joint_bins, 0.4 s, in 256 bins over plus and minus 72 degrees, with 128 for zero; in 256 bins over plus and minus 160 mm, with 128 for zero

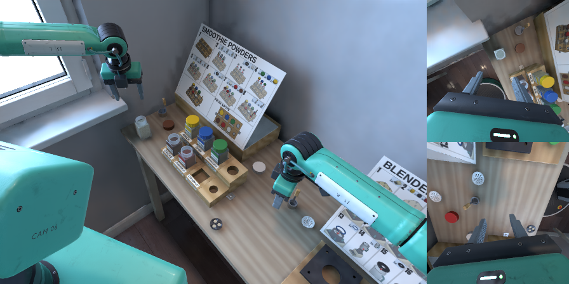R joints 88 58 -92 117 -93 86 -18, 512 -271 937, 0 1 -100, -97 23 0, 53. L joints 121 44 -123 98 -76 75 -106, 629 284 1045, 11 6 -99, 45 -89 0, 68. Torso joints 619. Base. Camera 64 -219 1624, 62 22 -75, 36 -93 2

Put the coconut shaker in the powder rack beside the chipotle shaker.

123 141 127 123 125 124 105 124 120 124 127 116 132 127 143 148 128 128 128 128
